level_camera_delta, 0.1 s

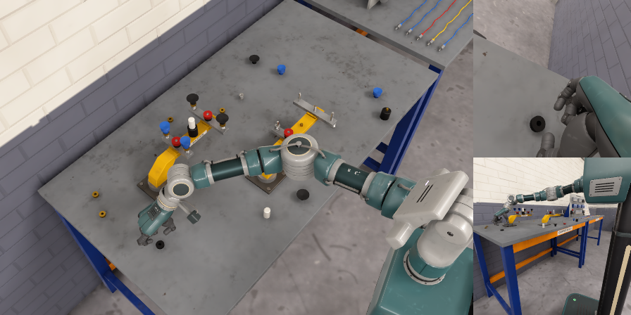R -244 1259 611, 0 100 -1, -84 -1 -54, 21, tips 17 22 106, 17 72 107, 6 44 74, -10 40 66, -22 39 60. Base. Camera 2155, -1 82 58, 100 2 0

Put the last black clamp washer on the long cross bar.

R499503499500500500501t500500500i500500499m500500500r500500500l500500500 B500500500
